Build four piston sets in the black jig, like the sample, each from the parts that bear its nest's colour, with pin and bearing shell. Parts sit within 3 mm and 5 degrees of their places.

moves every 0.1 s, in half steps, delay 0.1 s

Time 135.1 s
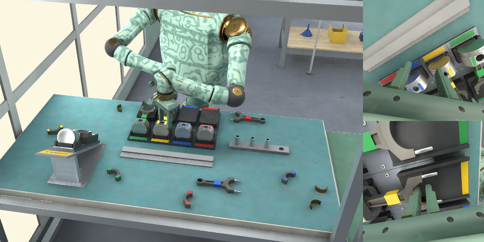C535 R487778666499600500518501598011e425708699 L487759615500600500440500580050e558721613

R502484509
R502474509
R501466504
R500462503
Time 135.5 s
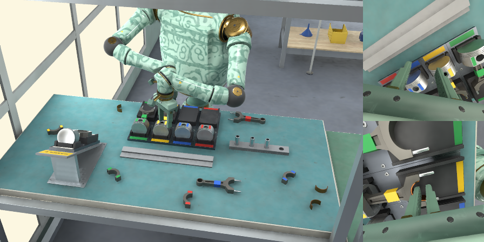C535 R487775668500600499518501598012e424706699 L487759615500600500440500580050e558721613

R500468500e496484495
R500480500
R500490500
hold
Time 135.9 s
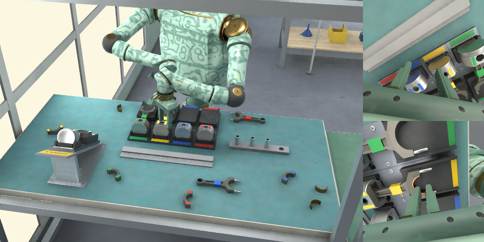C535 R487769668499600499518501598012e423702698 L487759615500600500440500580050e558721613

R501498502
hold
R498500501500500500539
R491498505500504500500 L507500492500504500500
R481492508500508500500 L515500483500508500500
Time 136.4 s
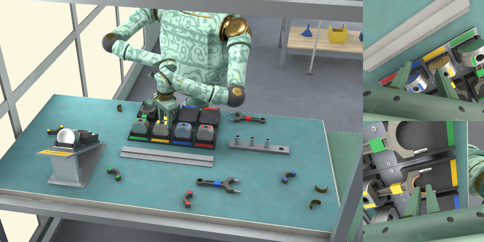C535 R487768668499600499518501598013e423701698 L487759615500600500440500580050e558721613

R460486514500514500500 L530502467500512500500e528508503
R439484520500520500500 L543504451500518500500e539510505
R424480526501526502500 L553508438500522500500e547506504
R415478531503530500500 L560510430500524500500e547504504
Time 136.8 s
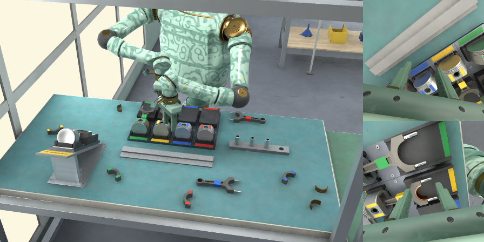C535 R478766671500600499528501596051e416699704 L494760608500600500448500585050e564722614

R411480532502532499500 L563510425499526498500e545506505
R408482532500532500500 L563512425499526498500e539506508
R408486532501530502500 L562514426497526500500
R408488532503532500500 L563516425497528500500
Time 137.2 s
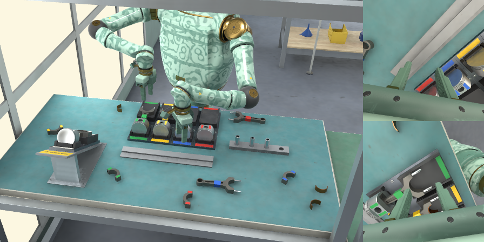C535 R459761678500600499550501587051e403693720 L507762592500600501465499594050e573723615

R409492530502532499500 L562520426499526498500
R414494529500530500500 L562522426499526498500
R426496525501524502500 L562524426497526500500e509508508
R442498520501520502500 L562524426497526500500
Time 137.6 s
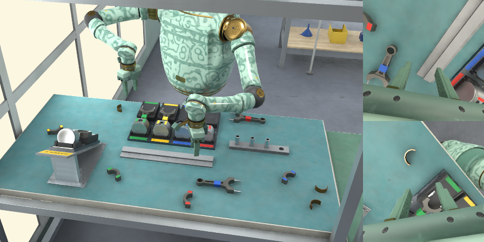C535 R440759684501600499569500573051e395689740 L521767576501600502485499599050e579724616

R460498514500514500500 L560528427497524500500
R478498507500508500500 L555526431497524500500
R490500503 L547522440497520500500
L537518453497516500500
